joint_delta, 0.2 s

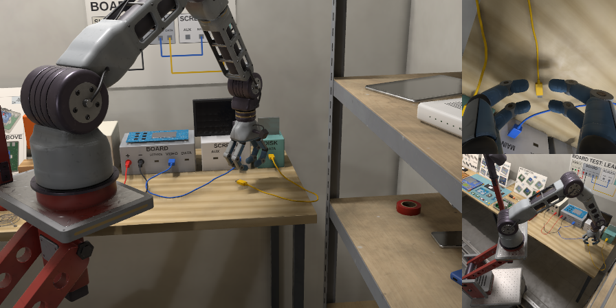R joints -7 55 92 0 32 -166, 822 78 862, 0 0 -100, -99 11 0, 27, tips 19 -22 131, 18 22 130, -18 22 130, -18 -22 130. Torso joints 518. Base. Camera -304 -957 1437, 68 66 -33, 69 -72 -3

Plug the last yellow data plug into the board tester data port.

R500502496500506500501t500500499i500500500m500500500r500500500 B500500500
